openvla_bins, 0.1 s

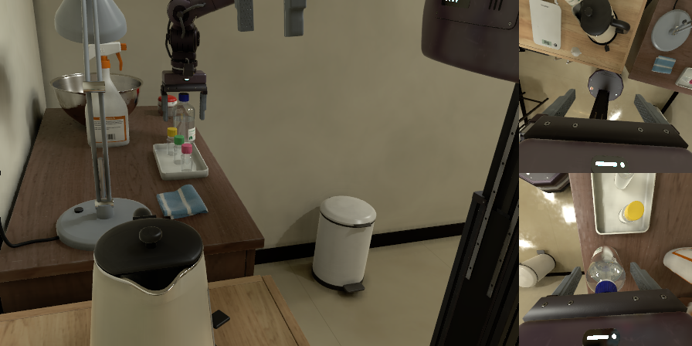R -208 -156 1234, -7 91 41, -93 8 -35, 91. L 10 -182 543, 3 93 37, -47 -31 83, 110. Camera 453, 7 -91 -41

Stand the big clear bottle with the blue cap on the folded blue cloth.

128 129 128 128 128 128 117 128 128 128 128 128 128 255
